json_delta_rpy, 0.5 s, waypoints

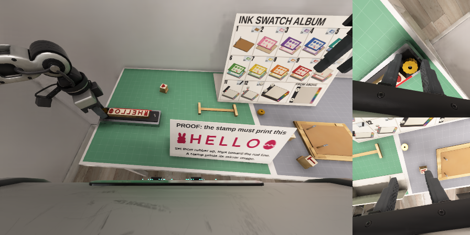R 355 -372 241, 0 0 -100, -3 -100 0, 47. L 358 283 46, 0 0 -100, 84 54 0, 34. Base. Head 0 59. Camera 108 0 416, 52 0 -86, 0 -100 0

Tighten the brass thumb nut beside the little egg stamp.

{"right": {"position": {"x": 0.0, "y": -0.1, "z": -0.1}}, "left": {"position": {"x": 0.2, "y": -0.1, "z": -0.1}, "grip": 0.24}, "base": {"forward": -0.2, "left": 0.0, "turn_left": 0.0}}
